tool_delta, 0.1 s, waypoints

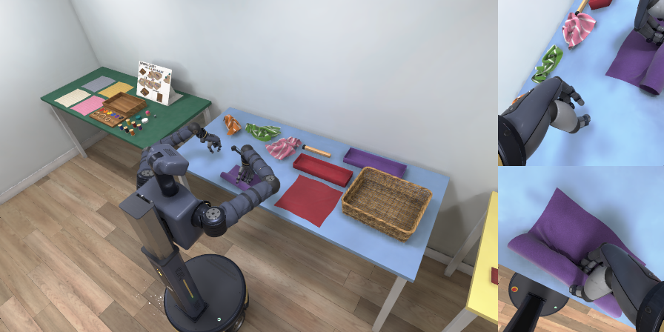R -186 1310 1257, -49 71 -51, 42 70 58, 25, tips 16 19 125, 21 60 126, 4 59 126, -12 57 121, -28 54 109. L -342 1234 1468, -8 100 -3, -92 -8 -39, 10, tips 15 -29 124, 15 -65 125, 6 -43 74, -10 -40 66, -21 -39 59. Base. Camera 1336, -7 69 72, 99 10 0

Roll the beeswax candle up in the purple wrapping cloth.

R498502503505500501485t500518496i500492497m500496498r500500500l500501500 L500500500500500500501t500500500i499500500m500500500r500500500l500500500 B500500500
